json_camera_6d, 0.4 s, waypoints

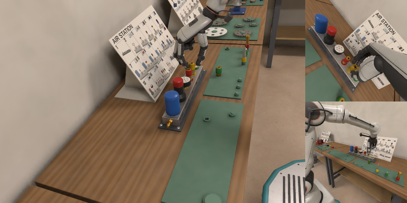R 165 -164 1061, 14 79 60, -99 13 6, 29, tips 21 41 177, 34 91 178, 9 92 178, -14 57 94, -31 55 84. Base. Camera 598, -13 -80 -58
{"arm": {"position": [0.165, -0.164, 1.061], "rotation": [0.028, 0.600, -0.799, -0.990, 0.126, 0.060], "gripper": 0.029, "thumb": [0.021, 0.041, 0.177], "index": [0.034, 0.091, 0.178], "middle": [0.009, 0.092, 0.178], "ring": [-0.014, 0.057, 0.094], "little": [-0.031, 0.055, 0.084]}, "base": [0.000, 0.000, 0.000]}

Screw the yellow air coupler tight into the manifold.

{"arm": {"position": [0.165, -0.164, 1.063], "rotation": [0.336, 0.522, -0.784, -0.932, 0.303, -0.197], "gripper": 0.017, "thumb": [0.021, 0.046, 0.177], "index": [0.034, 0.084, 0.178], "middle": [0.009, 0.086, 0.178], "ring": [-0.014, 0.057, 0.094], "little": [-0.030, 0.055, 0.084]}, "base": [0.000, 0.000, 0.000]}
